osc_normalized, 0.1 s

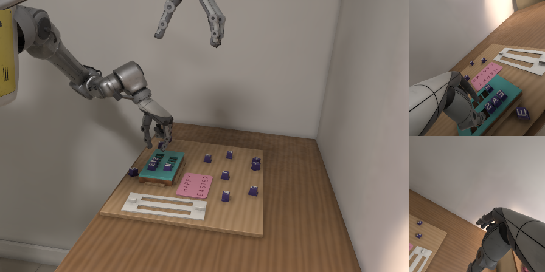R 630 6 1322, 0 0 -100, 100 0 0, 104, tips 9 -10 133, 25 112 135, 7 113 135, -11 113 131. L 452 332 933, 0 1 -100, -100 5 0, 14, tips 15 -29 134, 17 -73 135, 7 -46 77, -11 -44 71. Base. Camera 901 -885 1431, -22 92 -33, 96 27 9

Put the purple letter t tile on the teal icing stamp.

[0.000, 0.000, 0.000, 0.000, 0.000, 0.000, -1.00, 0.000, 0.000, 0.000, 0.000, 0.000, 0.000, 0.000, 0.000, 0.000, 0.000, 0.000, 0.000, 0.000, 0.024, 0.007, 0.003, -0.002, -0.107, 0.72, 0.000, 0.000, 0.000, 0.000, 0.000, 0.000, 0.002, -0.004, 0.008, 0.000, 0.000, 0.000, 0.000, 0.000, 0.000]
